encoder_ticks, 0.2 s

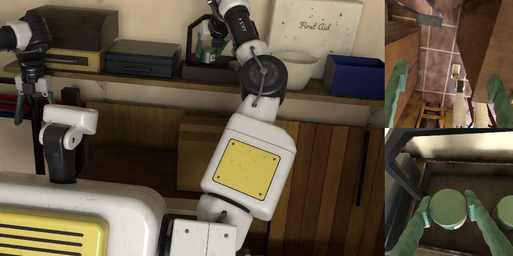R joints 162 18 -98 47 -77 14 110, 785 -232 422, 72 20 -67, 26 -97 0, 47. L joints 169 21 -132 80 -84 49 134, 591 291 189, 0 0 -100, 0 -100 0, 124. Torso joints 459. Camera -475 -285 743, 90 6 -44, 10 -99 6
3894,2254,934,2578,1172,2213,3296,47,3969,2281,550,2954,1096,2610,3568,124,459

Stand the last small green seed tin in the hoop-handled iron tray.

3878,2268,918,2622,1209,2205,3329,37,3971,2282,551,2956,1096,2610,3570,124,459
